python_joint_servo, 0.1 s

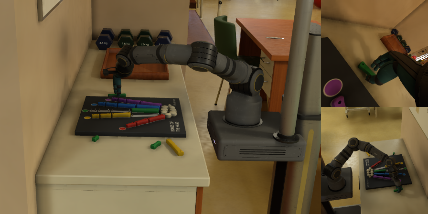R joints -45 61 -78 94 31 47 51, 529 -155 17, 1 -6 -100, 20 -98 6, 25, tips 12 20 104, 18 58 105, 3 58 105. Torso joints 512. Base. Camera 466 1688 658, -5 -93 -35, -100 4 4
arm.servo_j([-0.792, 1.073, -1.356, 1.647, 0.534, 0.820, 0.894])
arm.gripper.move(0.025)
arm.move_thumb(0.012, 0.020, 0.104)
arm.move_index(0.018, 0.058, 0.105)
arm.move_middle(0.003, 0.058, 0.105)
torso.move(0.512)
base.move(0.000, 0.000, 0.000)

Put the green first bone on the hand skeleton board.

arm.servo_j([-0.791, 1.077, -1.350, 1.652, 0.538, 0.810, 0.896])
arm.move_thumb(0.013, 0.020, 0.104)
